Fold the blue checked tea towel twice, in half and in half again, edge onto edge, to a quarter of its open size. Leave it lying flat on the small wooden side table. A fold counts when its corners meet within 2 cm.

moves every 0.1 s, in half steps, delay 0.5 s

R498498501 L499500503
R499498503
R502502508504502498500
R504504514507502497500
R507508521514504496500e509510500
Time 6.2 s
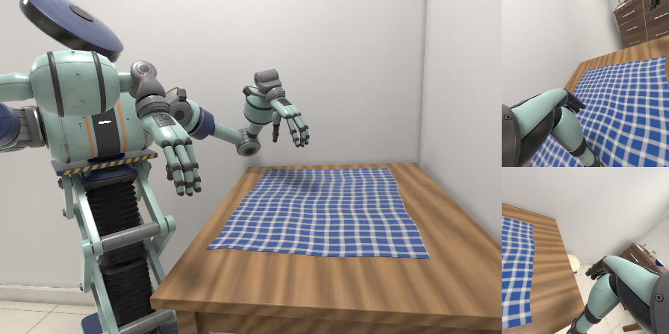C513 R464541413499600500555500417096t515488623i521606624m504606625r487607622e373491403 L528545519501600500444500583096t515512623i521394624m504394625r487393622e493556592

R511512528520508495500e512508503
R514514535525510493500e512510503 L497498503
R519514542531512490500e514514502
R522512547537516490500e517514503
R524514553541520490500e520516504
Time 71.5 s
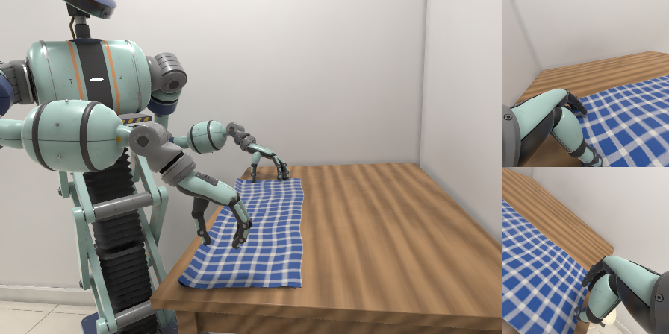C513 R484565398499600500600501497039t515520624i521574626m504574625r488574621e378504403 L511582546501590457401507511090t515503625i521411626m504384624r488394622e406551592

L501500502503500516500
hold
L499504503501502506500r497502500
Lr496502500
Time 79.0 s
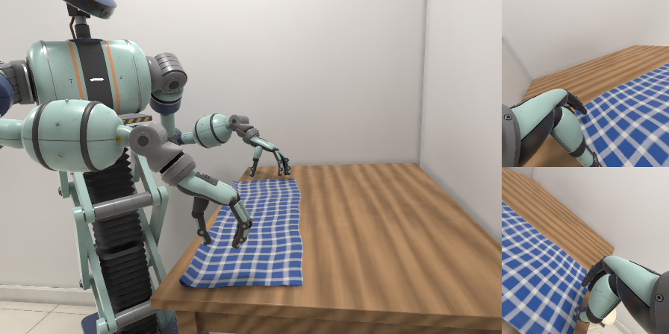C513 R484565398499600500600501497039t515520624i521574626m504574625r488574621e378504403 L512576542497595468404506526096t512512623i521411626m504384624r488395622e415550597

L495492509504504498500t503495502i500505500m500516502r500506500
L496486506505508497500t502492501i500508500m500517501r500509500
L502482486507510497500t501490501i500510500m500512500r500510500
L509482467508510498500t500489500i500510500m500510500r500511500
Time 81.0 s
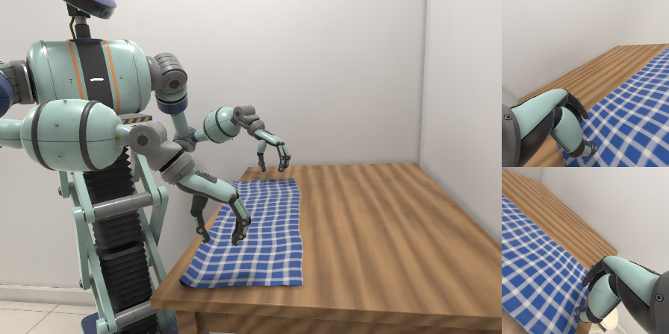C513 R483564400499600499600501504039t515520624i521574626m504574625r488574621e377504403 L516569531496598478410506542047t515484624i521422626m504422625r488422622e431550600

R495492575501464502500 L508492437504530494500
R498496576501466502500e531508519 L506496438502530495500
R497498580500466500500e533508520 L506498436502530495500
R497500579500466500500e532514523 L506498436504528494500
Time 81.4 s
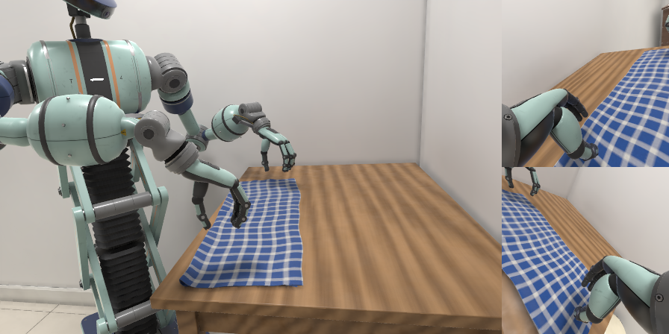C513 R482561411500600499596501528039t515520624i521574626m504574625r488574621e378505403 L519566520497598482420509560054t515487624i521419626m504419625r488419622e443550600

R495504579501466502500e534516526 L504498437504528494500
R496510581501466502500 L504500437503530497500
R497512580500466500500 L503502439503530497500
R497514579502464499500 L501504445503530497500
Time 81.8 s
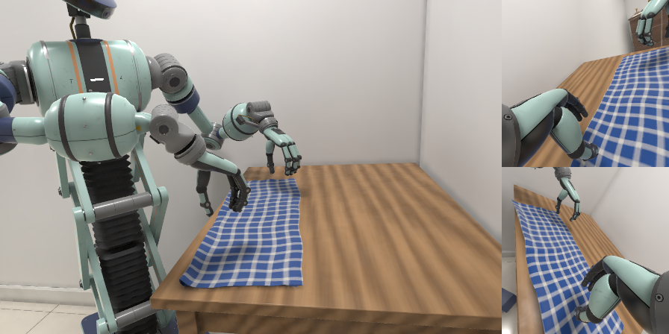C513 R482560425499600499587501549039t515520624i521574626m504574625r488574621e381506405 L520565508497599485434510575054t515487624i521419626m504419625r488419622e459549597

R495516575500464500500 L499506445503530497500
R496520572500466500500 L499508450503530497500
R498522567501466502500 L500508456503530497500
R497526561501466502500 L498510461503530497500
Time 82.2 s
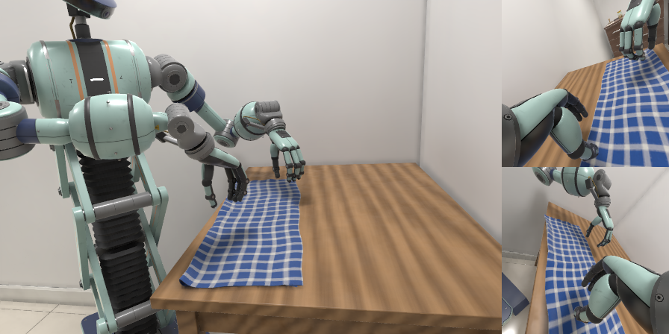C513 R481562444499600499569502572039t515520624i521574626m504574625r488574621e386508409 L522565491498599489455509589054t515488624i521419626m504419625r488419622e475546590

R497530556500466500500 L496512467503528497500
R496530548500468500500 L495512474504528498500
R495528537500472500500e532510540 L492510484504524498500
R497524528500476500500 L494510492502520499500
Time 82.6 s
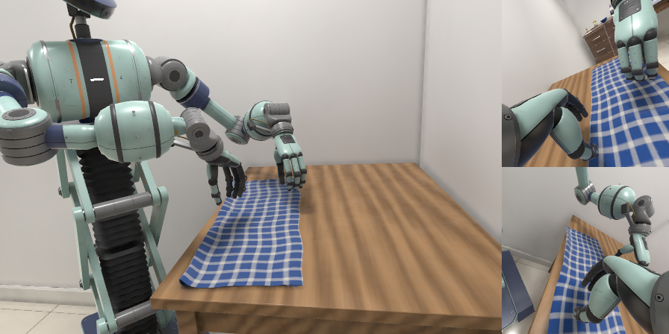C513 R481566460500600499547501588039t515520624i521574626m504574625r488574621e393512416 L523567479499600493477506597054t515488624i521419626m504419625r488419622e487542582

R498518521500482500500 L494508496502516499500
R498514514500488500500 L495506498502510499500
R496506506 L498502501500504500500
hold
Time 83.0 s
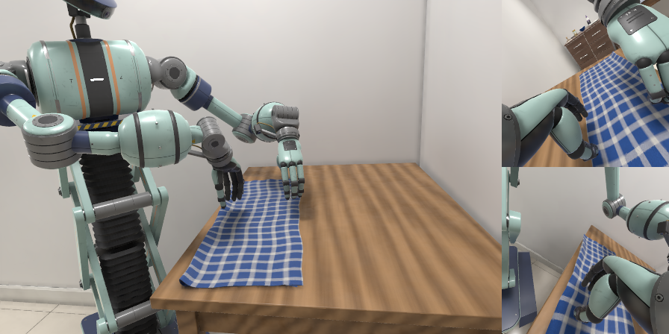C513 R480573471499600499524501597039t515520624i521574626m504574625r488574621e400516424 L522570472500600497499503600054t515488624i521419626m504419625r488419622e494540574

hold
hold
hold
hold
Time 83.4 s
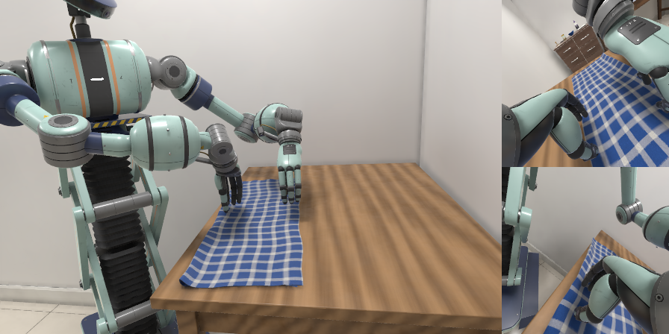C513 R480577474499600500512501599039t515520624i521574626m504574625r488574621e404517430 L521572471500600499509501600054t515488624i521419626m504419625r488419622e496539571

R496508502
R494520501
R495526503
R496522502
R496518502
R496514502
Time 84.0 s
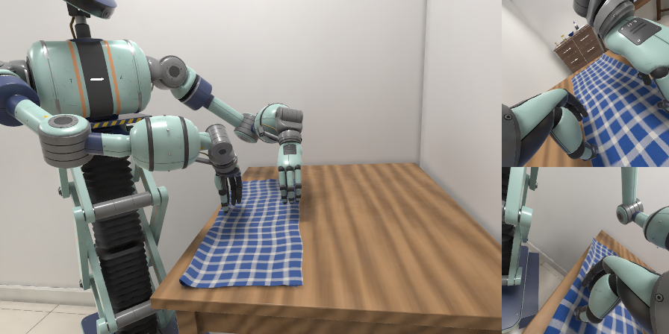C513 R480577474499600499512501599039t515520624i521574626m504574625r488574621e404517430 L522572471500600498509502600054t515488624i521419626m504419625r488419622e496539571

Ri499501500
R497510499m501501501
R497508499m501502501
hold
